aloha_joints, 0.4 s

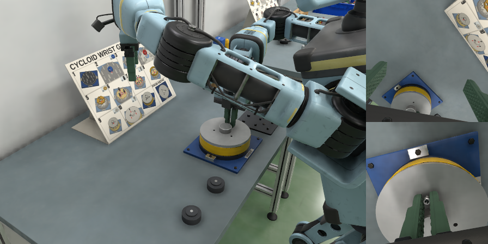R joints 113 17 -101 110 -92 79 3, 389 -17 79, 0 0 -100, -100 0 0, 10. L joints 132 19 -101 54 -72 99 71, 619 188 301, 0 0 -100, 60 -80 0, 110. Torso joints 452. Base. Camera 12 855 688, 46 -70 -54, -84 -54 0
[2.306, 0.337, -1.755, 0.938, -1.252, 1.727, 1.236, 1.00, 1.969, 0.295, -1.763, 1.918, -1.602, 1.385, 0.055, 0.09, 0.452, 0.000, 0.000, 0.000]

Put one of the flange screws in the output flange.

[2.307, 0.337, -1.754, 0.937, -1.252, 1.728, 1.236, 1.00, 1.972, 0.298, -1.761, 1.918, -1.599, 1.387, 0.052, 0.22, 0.453, 0.000, 0.000, 0.000]
